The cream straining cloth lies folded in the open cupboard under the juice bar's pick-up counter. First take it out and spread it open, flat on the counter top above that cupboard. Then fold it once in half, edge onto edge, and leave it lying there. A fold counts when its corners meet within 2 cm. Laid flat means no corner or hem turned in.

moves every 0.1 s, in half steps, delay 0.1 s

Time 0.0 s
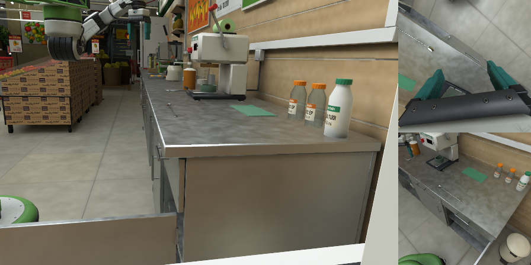C514 R431478616500600500416500555094e367458653

hold
R495514488496508498500e488502501
R490538471492522495500e468506502
R485554459489532491500e456510503
R484558453487536491500e460518507
R484558453485536491500e477540514
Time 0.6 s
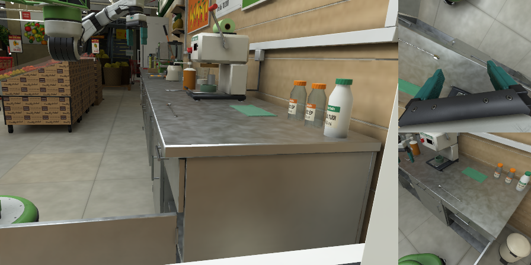C514 R428488609504600493429508570094e360460654

R484558453485534491497
R485558455485534489500
R482556453487534489500
R482556453487536491500
R482556453487536491500
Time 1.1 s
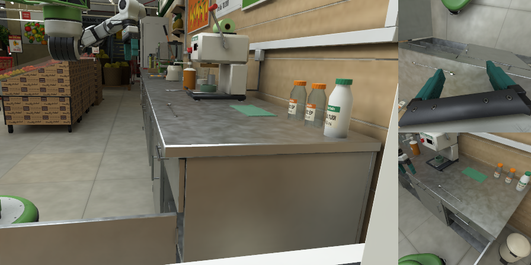C514 R424503597509597479455523586091e360478658

R483558455485534491500
R482558453487534491500
R482558453487534491500
R482556453487536491497
R481556455487534491500
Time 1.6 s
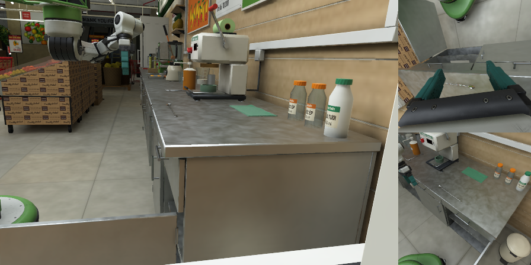C514 R419518585508593465486536592091e363500659

R481556455487534491500e505580488
R481556455487534493500e505578486
R483556455487536493500e503580484
R481556455487536491500
R481556455487534491500
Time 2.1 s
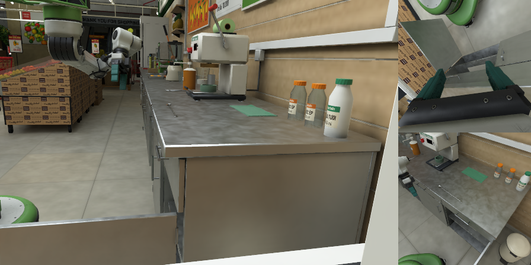C514 R415533573502588453518546587088e364521654

R481556455487534491500
R481556455487534491497
R479556455487534491500
R479556455487534491500
R481556457487534491500
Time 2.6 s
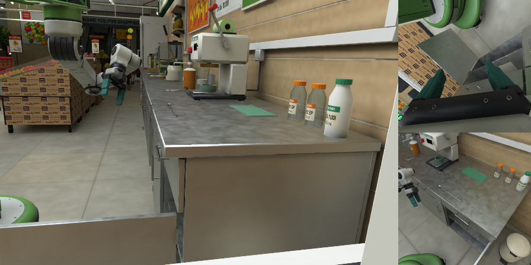C514 R409548561493582443547553571085e362541644

R481556457487534491500
R483554455487536491500
R488552453487534491500
R502552450493520490500
R514552443503498488500
